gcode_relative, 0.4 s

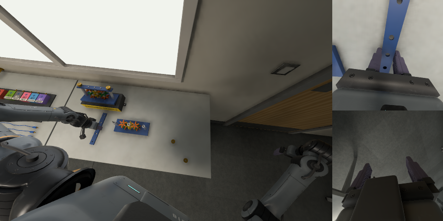R 501 -584 181, -2 -33 -94, -11 -94 33, 94. L 132 571 14, 0 0 -100, -27 96 0, 32. Base. Head 28 69. Camera 210 26 849, 32 17 -93, 46 -89 0

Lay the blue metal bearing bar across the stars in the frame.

T2 G91 G1 X-0.3 Y0.3 Z2.9 A0.0 B0.0 C0.0 S28.2
